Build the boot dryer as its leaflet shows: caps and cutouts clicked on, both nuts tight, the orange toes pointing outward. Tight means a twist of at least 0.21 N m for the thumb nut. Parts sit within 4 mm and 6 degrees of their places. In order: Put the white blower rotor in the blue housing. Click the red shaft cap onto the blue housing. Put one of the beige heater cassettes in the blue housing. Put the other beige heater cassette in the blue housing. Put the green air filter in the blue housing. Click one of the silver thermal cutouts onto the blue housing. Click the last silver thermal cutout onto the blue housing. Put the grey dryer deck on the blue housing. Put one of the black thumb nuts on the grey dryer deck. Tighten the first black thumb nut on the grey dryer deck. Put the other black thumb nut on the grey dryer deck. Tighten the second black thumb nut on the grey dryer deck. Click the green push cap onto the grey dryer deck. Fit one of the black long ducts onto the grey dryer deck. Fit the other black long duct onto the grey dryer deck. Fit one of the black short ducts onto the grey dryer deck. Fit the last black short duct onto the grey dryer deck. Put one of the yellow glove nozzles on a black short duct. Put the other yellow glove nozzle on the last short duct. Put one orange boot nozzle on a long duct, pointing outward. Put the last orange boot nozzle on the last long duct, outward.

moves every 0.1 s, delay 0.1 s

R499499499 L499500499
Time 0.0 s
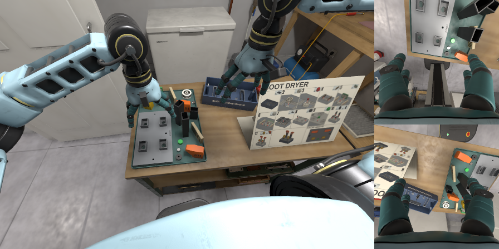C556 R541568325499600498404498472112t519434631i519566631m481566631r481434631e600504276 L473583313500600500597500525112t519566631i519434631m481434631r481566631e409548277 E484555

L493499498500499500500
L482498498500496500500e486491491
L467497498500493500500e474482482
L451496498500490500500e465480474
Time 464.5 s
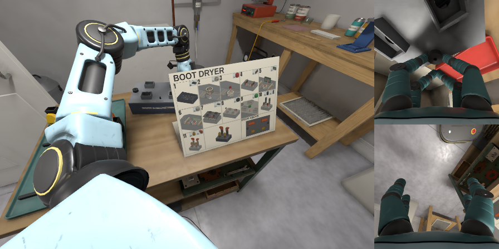C549 R604570244497600500425498567112t519434631i519566631m481566631r481434631e594506168 L505593390523596487550500587020t519516629i519479630m481496631r481505631e449530334 E542548

Li501541473
Li501541473
Li501541473
Lt500481491i501533482m500532476r500468477
L499498499t500493498i500512496m500512494r500488494
Lt500501500i500499500m500499500r500501500
L499498499t499503500i500497500m500497500r500503500
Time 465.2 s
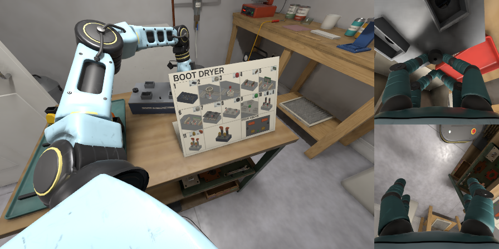C549 R604570244497600500425498567112t519434631i519566631m481566631r481434631e594506168 L505593390523596488550499587021t520516630i519479630m481496631r481505631e448530334 E542548

L499498499t499505500i500495500m500495500r500505500
Lt499512501i500489500m500481500r500518500
Lt500512501
Lt500505501i500496501r500514500
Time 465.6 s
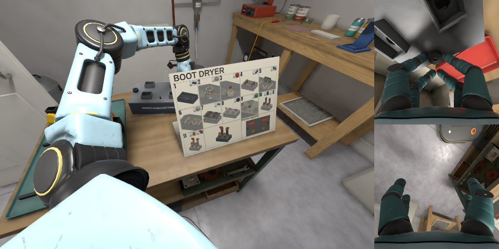C549 R604570244497600500425498567112t519434631i519566631m481566631r481434631e594506168 L505592390523596488551499586032t519522630i519474631m481489632r481512631e449530334 E542548

Lt500498500i500503500
Li500506500m500497499
Lt500498500
hold
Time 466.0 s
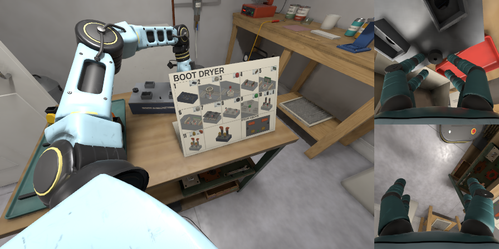C549 R604570244497600500425498567112t519434631i519566631m481566631r481434631e594506168 L505592390523596488551499586039t519527631i519471631m481475631r481525631e449530334 E542548

hold
R500498499 L500497498
R500493499e500493501 L500493498e500497501
R500485499e500485501 L499485499e500489501
R499476499e500477501 L499476499e501481501
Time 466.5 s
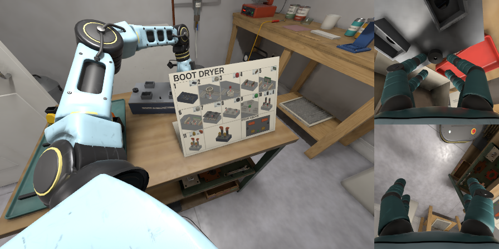C549 R604570244497600500425498567112t519434631i519566631m481566631r481434631e594506168 L505592390523596488551499586036t519526631i519474631m481474631r481526631e449530334 E542548

R499469498e499472501 L499468499e502474500
R499467498e499471501 L500466498e502472500
R500468499e500471501 L500467498e502472500
R500470499e500472502 L500470499e502472501
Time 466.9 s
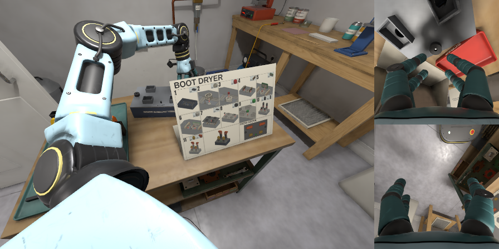C549 R604568244498600500425498567112t519434631i519566631m481566631r481434631e593506168 L505591390523596488551499586036t519526631i519474631m481474631r481526631e448530334 E542548

R500473499e501472502 L500472499e502473501
R500472499e501471501 L500472499e502472501
R500471499e501470501 L499470499e502471501
R499470499e501470501 L499470499e502470500
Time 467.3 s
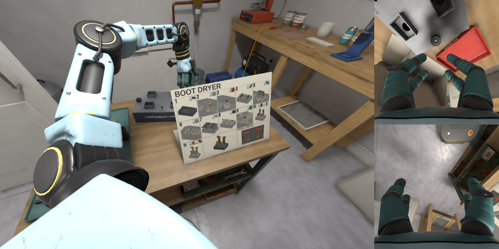C549 R604568244497600500425498567112t519434631i519566631m481566631r481434631e593506168 L505590390523596488551499586036t519526631i519474631m481474631r481526631e448530334 E542548

R499470499e500470501 L499470498e502471500
R499472499e500471501 L500471498e502472501
R500474499e501472502 L500473498e502473501
R500479499e502473502 L500478499e502475501
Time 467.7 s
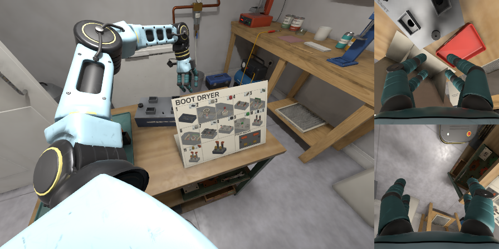C549 R604568244497600500425498567112t519434631i519566631m481566631r481434631e593506168 L505590390523596488551499586036t519526631i519474631m481474631r481526631e448530334 E542548

R500486498 L500486499
hold
hold
hold
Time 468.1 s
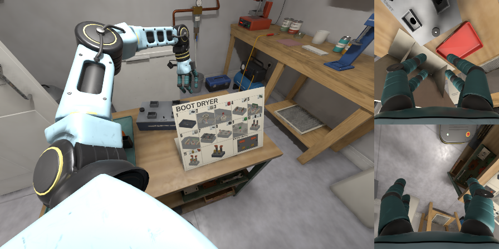C549 R604570244497600500425498566112t519434631i519566631m481566631r481434631e594506168 L505592390523596488551499586036t519526631i519474631m481474631r481526631e448531334 E542548

hold
L492499494500496501500t500499500i500502500m500502500r500497499
L483500489500492502500t500492498i500512497m500512497r500487496
L471501483501485503500t500497499i500505499m500505499r500494498
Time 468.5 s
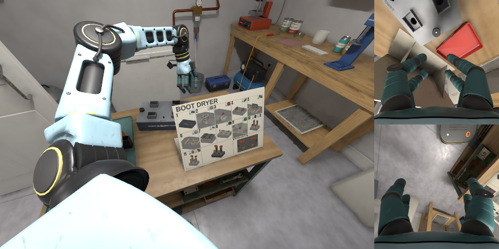C549 R604570244497600500425498567112t519434631i519566631m481566631r481434631e594506168 L504592389523597488549499587035t519526631i519475631m481475631r481525631e448531334 E542548

L461503479501480503500t500490498i500515496m500515496r500485496
L454504475501477504500t500502502i500496502m500496502r500505502
L451505472500476504500i500495502
L451505469500475505500t500505501e441538476
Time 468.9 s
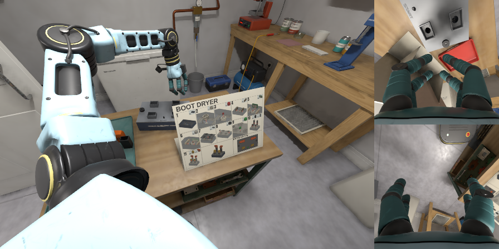C549 R604570244497600500425498567112t519434631i519566631m481566631r481434631e594506168 L492593384522597494530499595021t519520630i519483629m481483629r481516629e433531329 E542548

L452505468500475505500m500495501r500505501
L455506468500476505500t500501500
L456507469499476505500e474600476
L455507469499475505500e486589473
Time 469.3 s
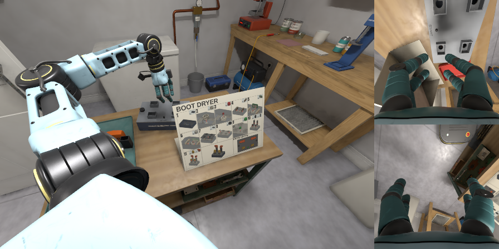C549 R604570244497600500425498567112t519434631i519566631m481566631r481434631e594506168 L477595375518598500504499600030t519524631i519477631m481477631r481523631e415548321 E542548

L452506469498474506500e488563469
L449505469498473506500e485541466
L447505469497473506500e482526464
L447505469497474506500e480516463
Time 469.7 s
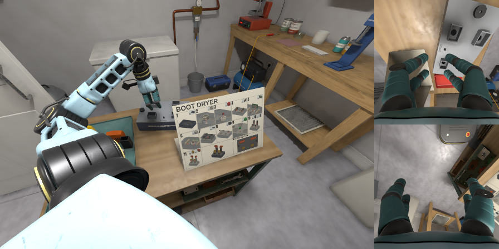C549 R604570244497600500425498567112t519434631i519566631m481566631r481434631e594506168 L463597366514599504477499597031t519524631i519477631m481476631r481523631e410573312 E542548

L449504471497475506500e480508463
L458503476498479506500e482501468
L468502481498484505500e485496475
L480501488e490495485
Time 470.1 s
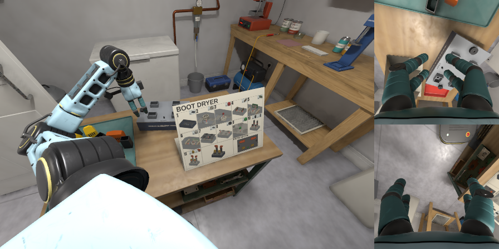C549 R604570244497600500425498567112t519434631i519566631m481566631r481434631e594506169 L448599358508600505453500588031t519524631i519477631m481476631r481523631e405578300 E542548

R500500499 L489500493499495502500e494496493
Le498497497
hold
hold
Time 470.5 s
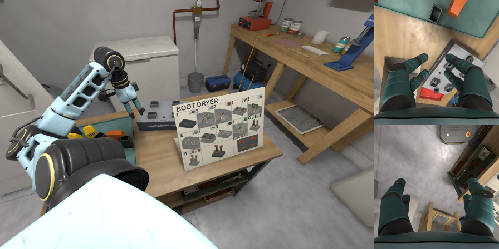C549 R604570244497600500425498567112t519434631i519566631m481566631r481434631e594506169 L445599356506600505448499585031t519524631i519477631m481476631r481523631e402577296 E542548

hold
hold
B494501500
B483502500
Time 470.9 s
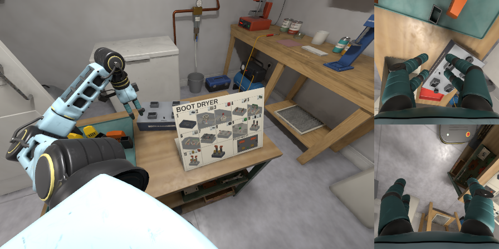C549 R604570244497600500425498567112t519434631i519566631m481566631r481434631e594506169 L444599356506600504448499585031t519524631i519477631m481476631r481523631e402577296 E542548

B470503500
B458503500
B448504500
B440506501
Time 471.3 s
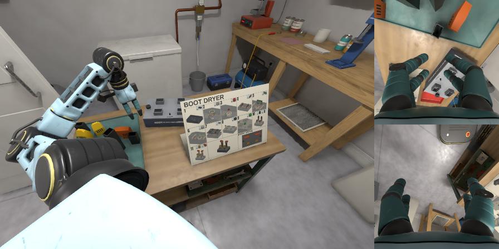C549 R604570243497600500425498566112t519434631i519566631m481566631r481434631e595506169 L444599355506600504448499585031t519524631i519477631m481476631r481523631e403578297 E542548

B435507501
B433506500
B433506500
B435506500
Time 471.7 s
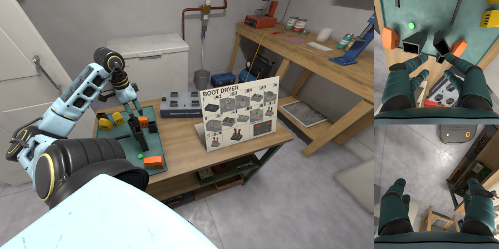C549 R604570244498600500425498567112t519434631i519566631m481566631r481434631e597506171 L444599356506600504448499585031t519524631i519477631m481476631r481523631e405577298 E542548

B439506501
B447505500
B457504500
B468503500
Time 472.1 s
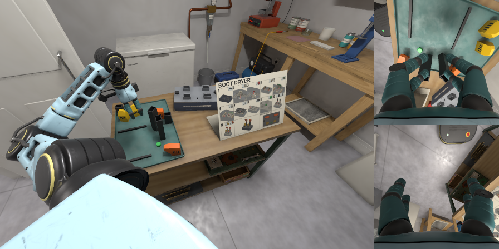C548 R605570244498600500425498567112t519434631i519566631m481566631r481434631e597506171 L445599356506600505448499585031t519524631i519477631m481476631r481523631e405577299 E542548

B481502501
hold
hold
hold
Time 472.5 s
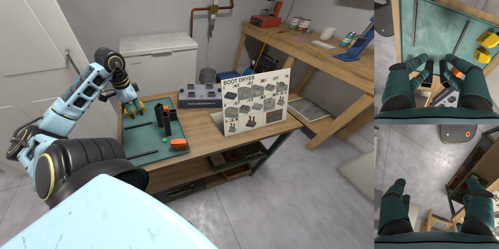C548 R605570245498600500425498567112t519434631i519566631m481566631r481434631e595506170 L445599356506600505448499585031t519524631i519477631m481476631r481523631e403577297 E542548

hold
hold
hold
hold
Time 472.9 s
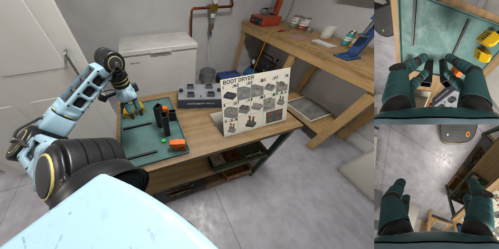C549 R604570244498600500425498566112t519434631i519566631m481566631r481434631e594506169 L444599356506600504448499585031t519524631i519477631m481476631r481523631e402577296 E542548

hold
L505501495500497500500e498496498
L510502490500493500500e496493497
L518504482499487501500e496493497
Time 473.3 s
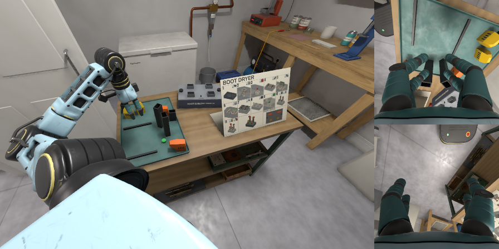C549 R604570244497600500425498567112t519434631i519566631m481566631r481434631e594506169 L445600355506600504447499584031t519524631i519477631m481476631r481523631e402577296 E542548

L524506477499482501500
L529507474499479501500
L531508474498478501500
L532507474498478501500
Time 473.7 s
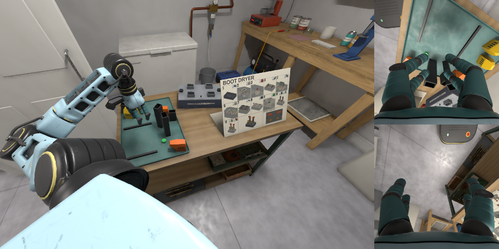C549 R604571244497600500425498567112t519434631i519566631m481566631r481434631e594506169 L452602349503600505432499573031t519524631i519477631m481476631r481523631e401576295 E542548

L531508475498478501500
L527514480498481500500
L523522488499484500500
L518532497499488500500
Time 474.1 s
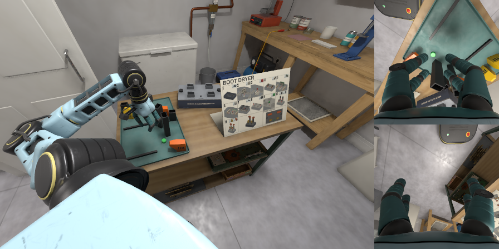C549 R604571244498600500425498567112t519434631i519566631m481566631r481434631e594506169 L462605342501600503417499556031t519524631i519477631m481476631r481523631e402575298 E542548

L515539504499491500500
L512544507
L509544507500496499500
L505538505
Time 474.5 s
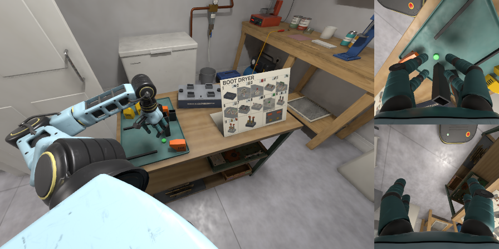C549 R604571244498600500425498567112t519434631i519566631m481566631r481434631e594506169 L466617343500600502412499548031t519524631i519477631m481476631r481523631e403574300 E542548

L502528503
L500517501
hold
hold
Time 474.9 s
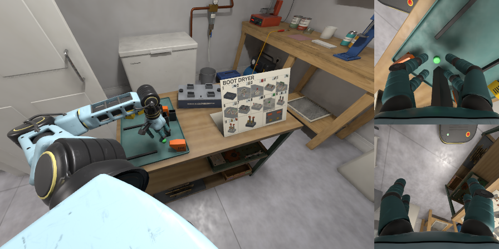C549 R604571244497600500425498567112t519434631i519566631m481566631r481434631e594506169 L467626345500600502411499546031t519524631i519477631m481476631r481523631e403573301 E542548

hold
hold
L501506501
L502513503
L502518505
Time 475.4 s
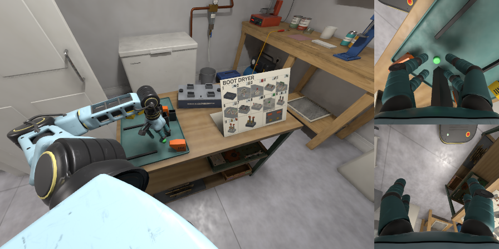C549 R604571244497600500425498567112t519434631i519566631m481566631r481434631e594506169 L467627345501600502411500546031t519524631i519477631m481476631r481523631e403574301 E542548

L502520505500500500500
L501520503
L500519502
L500518500
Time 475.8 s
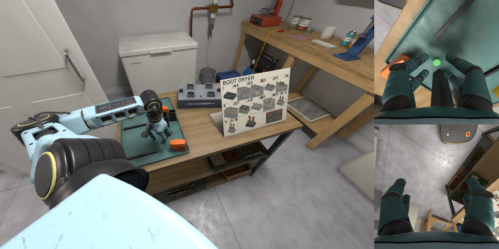C549 R604571244497600500425498567112t519434631i519566631m481566631r481434631e594506169 L468633346500600502411499546031t519524631i519477631m481476631r481523631e404573303 E542548

L500517500
L500515500
L500513500
L500509499
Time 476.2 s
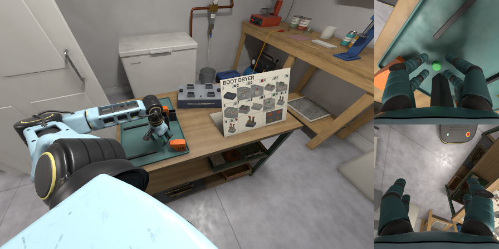C549 R604571244497600500425498567112t519434631i519566631m481566631r481434631e594506169 L468639347501600502411500546031t519524631i519477631m481476631r481523631e404572304 E542548

hold
hold
hold
hold
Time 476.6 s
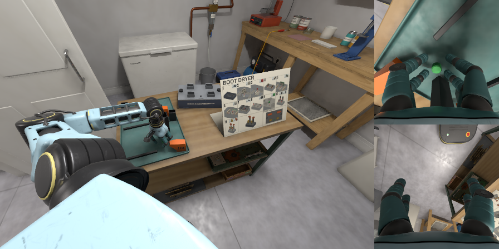C549 R604571244497600500425498567112t519434631i519566631m481566631r481434631e594506169 L468641347501600502411499546031t519524631i519477631m481476631r481523631e405572305 E542548

L499503499
L499507498
L499509498e501496504
L500508498
L500506498
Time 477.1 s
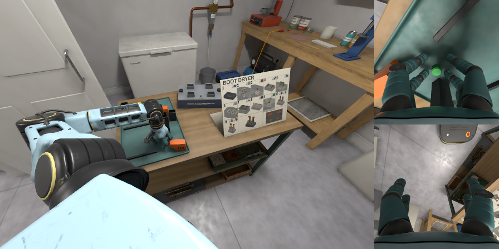C549 R604571244497600500425498567112t519434631i519566631m481566631r481434631e594506169 L468643347501600502411499546031t519524631i519477631m481476631r481523631e405572305 E542548

hold
hold
hold
L499499499
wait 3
